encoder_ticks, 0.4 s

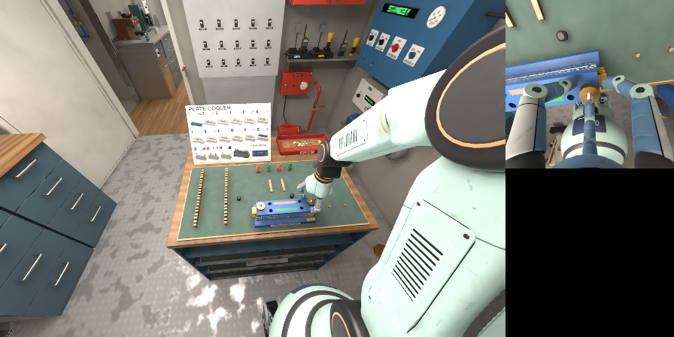R joints 8 13 129 1 34 122, 363 -49 109, 0 0 -100, -64 -77 0, 43, tips 0 -29 146, 25 15 146, -26 15 146. Torso joints 321. Base. Head -5 49. Camera 46 204 680, 66 -5 -75, -8 -100 0
2133,2200,3510,2055,2438,3431,43,0,-29,146,25,15,146,-26,15,146,321,0,0,2048,1996,2601

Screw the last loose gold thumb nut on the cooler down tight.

2133,2197,3514,2053,2435,2824,44,0,-30,146,26,15,146,-27,15,146,321,0,0,2048,1996,2601
